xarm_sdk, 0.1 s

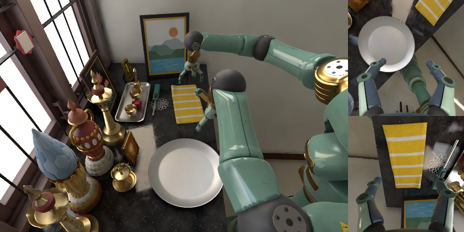R 386 -409 158, 1 -7 -100, 99 15 0, 76, tips 0 -44 96, 0 43 97. L 346 -122 231, 11 -29 -95, -74 -66 12, 61, tips 0 37 97, 0 -35 97. Camera 421 257 644, 4 -69 -72, -100 -4 -1
right.set_servo_cartesian([385.6, -409.1, 158.2, -179.9, 4.0, 98.8])
right.set_gripper_position(773)
right.move_thumb(0.0, -43.6, 96.5)
right.move_index(0.0, 43.0, 97.2)
left.set_servo_cartesian([346.4, -121.5, 230.6, 172.9, -16.8, -46.1])
left.set_gripper_position(625)
left.move_thumb(0.0, 36.9, 96.6)
left.move_index(0.0, -35.1, 97.0)

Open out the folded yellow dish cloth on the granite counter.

right.set_servo_cartesian([386.5, -409.2, 157.0, -179.9, 4.0, 98.9])
right.set_gripper_position(675)
right.move_thumb(0.0, -37.6, 97.5)
right.move_index(0.0, 36.0, 98.2)
left.set_servo_cartesian([344.6, -138.0, 227.9, 173.2, -20.7, -55.2])
left.set_gripper_position(583)
left.move_thumb(0.0, 38.9, 96.6)
left.move_index(0.0, -31.2, 97.0)
